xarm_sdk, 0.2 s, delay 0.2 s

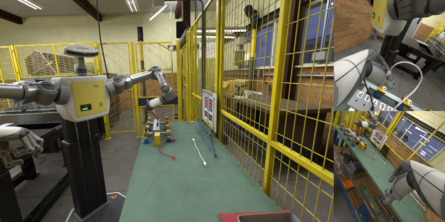R 549 -451 1127, 11 28 -96, 34 89 30, 12, tips 16 31 122, 18 71 124, 7 47 80, -11 43 72. L 232 414 1089, -73 27 -62, 28 96 8, 0, tips 18 -40 122, 19 -64 123, 7 -48 68, -11 -46 60. Base. Camera 1175 -564 1369, -60 77 -22, 80 60 -4
right.set_servo_cartesian([549.3, -450.9, 1127.5, 162.8, 0.0, 158.9])
right.set_gripper_position(102)
right.move_thumb(16.4, 30.6, 122.2)
right.move_index(17.9, 71.0, 123.7)
right.move_middle(7.1, 47.5, 80.0)
right.move_ring(-10.8, 43.2, 71.5)
left.set_servo_cartesian([232.2, 414.1, 1088.6, 172.6, -51.0, 169.3])
left.set_gripper_position(3)
left.move_thumb(17.9, -39.7, 121.8)
left.move_index(18.7, -64.4, 122.8)
left.move_middle(7.0, -48.3, 67.6)
left.move_ring(-10.6, -46.4, 60.5)
base.move(0.0, 0.0, 0.0)

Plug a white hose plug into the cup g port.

right.set_servo_cartesian([549.5, -450.6, 1127.5, 162.8, 0.0, 158.9])
right.set_gripper_position(100)
right.move_thumb(16.2, 30.4, 122.2)
right.move_index(17.8, 71.0, 123.7)
right.move_middle(7.1, 47.5, 79.6)
right.move_ring(-11.0, 43.8, 70.9)
left.set_servo_cartesian([214.5, 403.1, 1002.4, 182.8, -55.8, 156.6])
left.set_gripper_position(0)
left.move_thumb(18.9, -50.6, 117.9)
left.move_index(20.0, -53.5, 118.1)
left.move_middle(7.0, -48.4, 67.5)
